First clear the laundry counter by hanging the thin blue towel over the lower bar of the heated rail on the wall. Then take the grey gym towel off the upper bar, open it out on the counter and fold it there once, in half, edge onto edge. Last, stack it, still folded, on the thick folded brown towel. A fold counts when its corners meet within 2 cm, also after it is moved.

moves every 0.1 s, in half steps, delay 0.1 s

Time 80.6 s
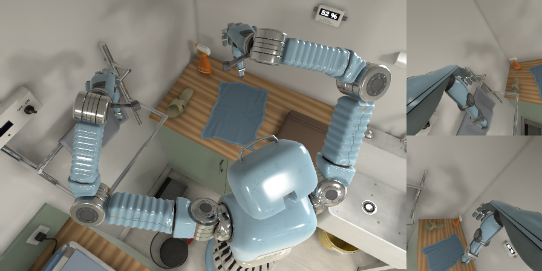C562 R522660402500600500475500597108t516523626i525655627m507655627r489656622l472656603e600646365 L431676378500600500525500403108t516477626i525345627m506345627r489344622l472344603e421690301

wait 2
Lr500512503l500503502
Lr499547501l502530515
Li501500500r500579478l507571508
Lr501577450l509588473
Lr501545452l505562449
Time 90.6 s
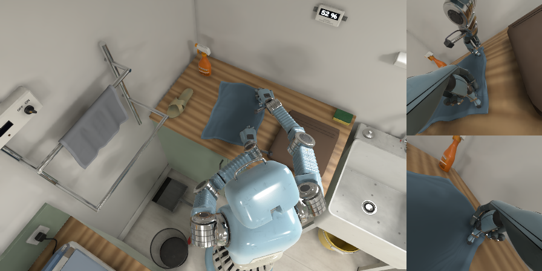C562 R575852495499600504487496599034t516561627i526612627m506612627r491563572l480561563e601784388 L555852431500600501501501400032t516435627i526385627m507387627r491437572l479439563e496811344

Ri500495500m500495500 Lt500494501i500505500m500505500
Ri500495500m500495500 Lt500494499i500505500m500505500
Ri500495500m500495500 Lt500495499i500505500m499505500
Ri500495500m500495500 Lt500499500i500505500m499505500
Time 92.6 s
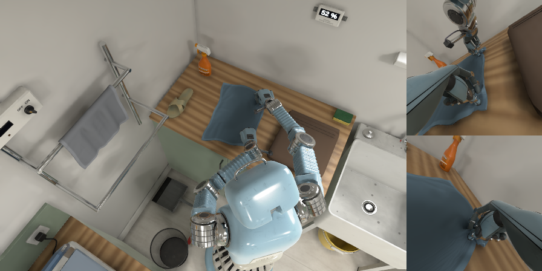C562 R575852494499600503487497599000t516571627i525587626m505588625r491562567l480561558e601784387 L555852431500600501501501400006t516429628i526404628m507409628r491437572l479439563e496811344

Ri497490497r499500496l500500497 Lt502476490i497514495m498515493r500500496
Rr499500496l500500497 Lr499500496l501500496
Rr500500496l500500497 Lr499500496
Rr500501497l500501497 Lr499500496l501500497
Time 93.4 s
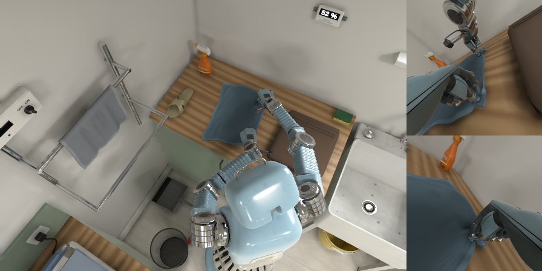C562 R575852494499600503487497599000t515570627i520587626m505587625r491562559l478562552e601784388 L555852431501600501501501400000t516422626i527406627m507407627r491438562l479439555e496811344

Rr499502499 Lr499499498
Lr499498498l500499498
R496488501502496499500 L487486494501502497500
R478440498503490501500 L466438489510508492500r500498499
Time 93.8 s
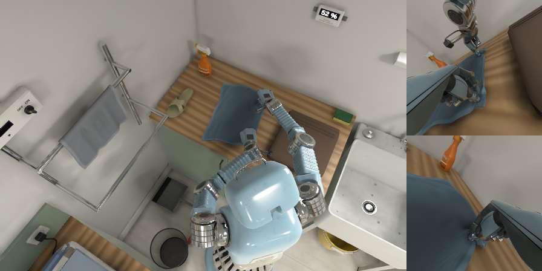C562 R575852494499600503487497599000t515571627i520587626m505587625r490564558l478562551e601784387 L555852431501600501501501400000t516422626i527406627m507407627r490437559l478438552e496811344

R462394495506486504500 L454396485518514487500r500498499
R455370489506482504500 L448380481520514484500e413496484
R456372491505482502500i502490496 L448380481520514484500e416488487
R459376494503482503500 L451382484520514484500e420484487
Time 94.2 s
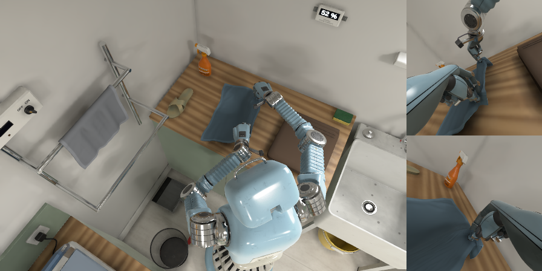C562 R568834493497600505478495597000t515571627i520587626m505587625r490564558l478562551e611779387 L547833429510599512494513401000t516422626i527406627m507407627r490435558l478437551e482812341

R459378492503482503500 L451382484520514484500e425482488
R459374492503482503500 L451380482520514486500e427476489
R467402493503486503500 L460406485517512489500
R486450497 L481452490
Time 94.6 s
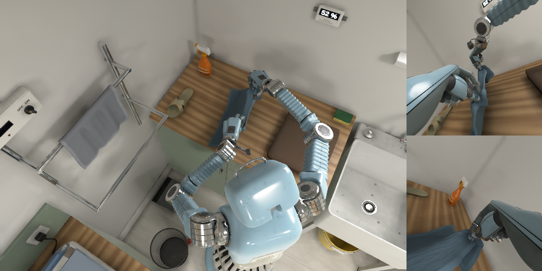C562 R557805491494600507465492593000t516571627i519587626m505587625r490564558l478562551e615769390 L537805427524593527487531406000t516422626i527406627m507407628r490435558l478438551e466808338

L496488495
R505496502
hold
hold
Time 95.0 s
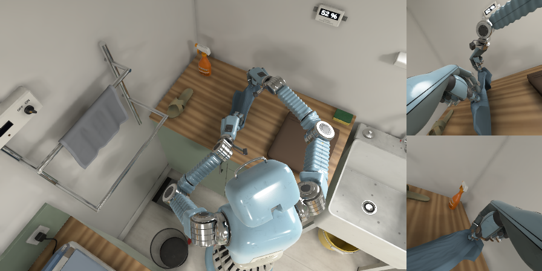C562 R556802490493600507463491593000t516571627i519587626m505587625r490564558l478562551e615766390 L536802426525592529486533407000t516422626i527406627m507407628r490435558l478438551e463806338

R503498501
hold
hold
hold
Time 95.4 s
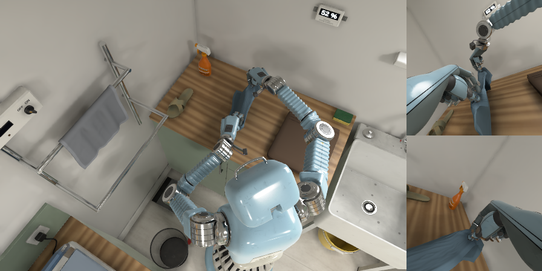C562 R556802490493600507463491593000t516571627i519587626m505587625r490564558l478562551e615766390 L535802426525592529486533407000t516422626i527406627m507407628r490435558l478438551e463806338

hold
hold
hold
hold
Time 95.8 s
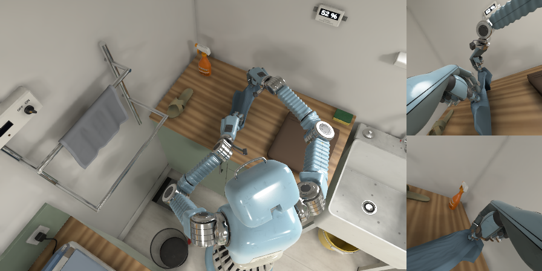C562 R556802490493600507463491593000t516571627i519587626m505587625r490564558l478562551e615766390 L535802426525592529486533407000t516422626i527406627m507407628r490435558l478438551e463806338

hold
hold
hold
hold
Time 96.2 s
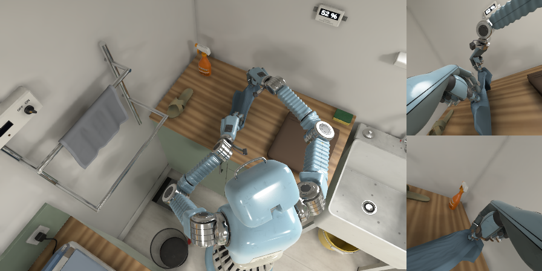C562 R556802490493600507463491593000t516571627i519587626m505587625r490564558l478562551e615766390 L535802426525592529486533407000t516422626i527406627m507407628r490435558l478438551e463806338

R474456488501492504500 L466458483504502499500
R444414476503484507500 L429416471509504496500
R428394469505482509500 L412398465511504496500
R428396467505482509500 L412400465512504498500
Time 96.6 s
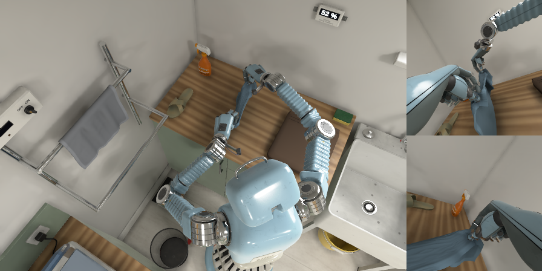C562 R548791487489599507457489590000t516571627i519587626m505587625r490564558l478562551e615764391 L526791423527591533485537408000t516422626i527406628m507407628r490435558l478438551e456803336

R431396471504482509500 L417400467512504498500
R434398472503482507500e475456514 L419400467512504498500e422440463
R431398471504482509500e473454514 L416398464512504498500e424436456
R430398469504480509500 L414398464512502498500e430436450
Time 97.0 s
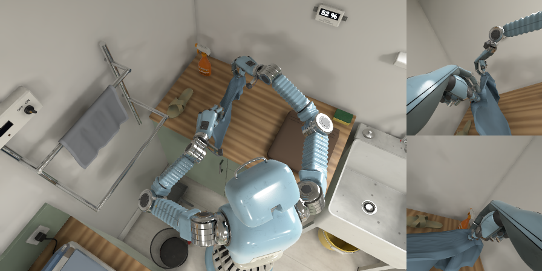C562 R532769480481598507447484583000t516571627i519588626m505587625r490564558l478562551e611756393 L508770417530587540484546412000t516422626i527406628m507407628r490435558l478438551e440793329

R433398470504480509500 L416400465512502498500
R434398472504482509500 L418400465514504497500
R434400472504484509500 L416400465514504497500
R430400469504484509500 L414402464512502498500
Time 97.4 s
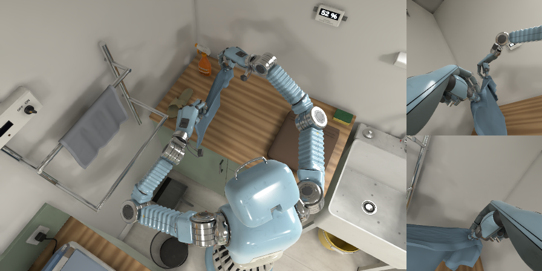C562 R516748473473596505437478575000t516571627i519588626m505587625r490564558l478562551e602747396 L490748411533582547484554417000t516422626i527406628m507407628r490435558l478438551e427779318

R428406463505486507500 L412406459511498500500e471452440
R426414457504488505500 L411412452509496501500e478462442
R422420453504490505500 L409420447506492500500e483470444
R418426448504494505500 L406426444504488500500e487476449
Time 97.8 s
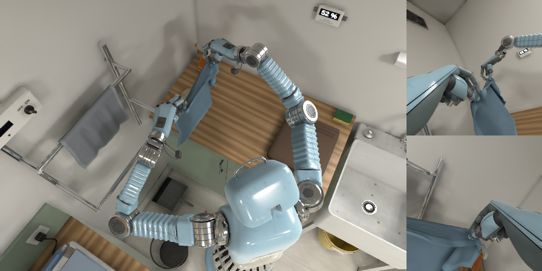C562 R499729464468595504431474567000t516572627i519588626m505587625r490564558l478562551e591737397 L472729403532578553486560421000t516421626i527406628m507407628r490435558l478438551e421769305

R416434442 L402432439503484501500
R415438438504500500500 L401436435501482502500
R414438436504500500500 L402440432499480503500
R413440435504500500500 L401440435499480503500
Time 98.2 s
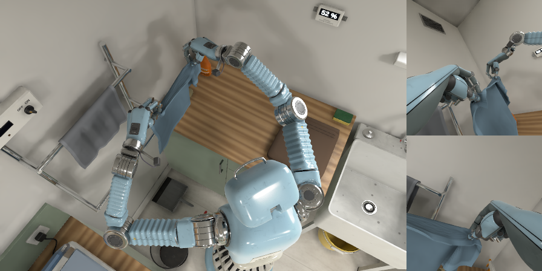C562 R480715451466594505430471565000t516572627i519588626m505587625r490564558l478562551e578727395 L450715390525577558496561421000t516421626i527406628m507407628r490435558l478438551e419765295

R413442435 L401442435499480503500
R412444437505502502500e428448463 L402444434499480503500
R411452433e432452457 L402452432499478503500
R412460431505502502500 L403460430498478505500
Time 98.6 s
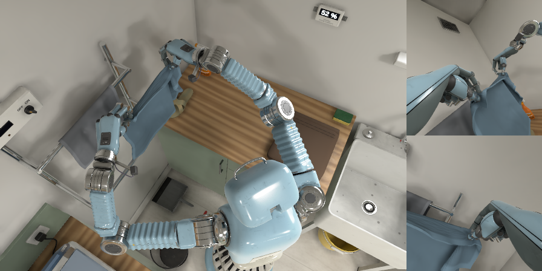C562 R460703436465593507430469565000t516572627i519588626m505587625r490564558l478562551e562717388 L428703376516578561507561421000t516421626i527407628m507407628r490435558l478438551e418760289

R410472427508502503500 L401472426498476505500
R415484429510504503500 L408484428498478505500
R450492457 L444494455497486503500
R487496488 L481496484
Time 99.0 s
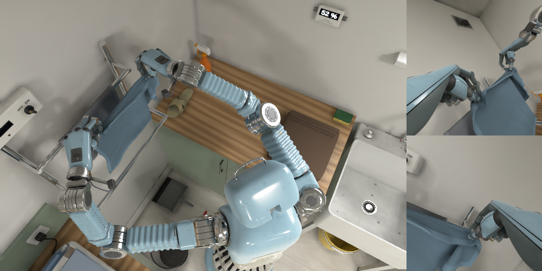C562 R441698420464593511431466564000t516572627i519588626m505587625r490564558l478562551e547710377 L408699361504579562518560422000t516421626i527407628m507407628r490435558l478438551e418757285

hold
R512500508
hold
R503498503503500501500
